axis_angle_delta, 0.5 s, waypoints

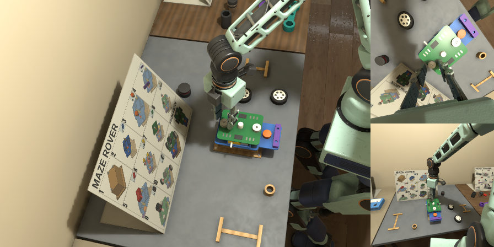R 386 167 126, 0 0 -100, -95 32 0, 38. Base. Camera 148 757 1140, 28 -44 -85, -90 -42 -8

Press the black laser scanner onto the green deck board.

position: 0.0 0.1 2.3; rotation: 0.01 -0.02 1.00 3.7; gripper: 4.4
base: 0.0 0.0 0.0
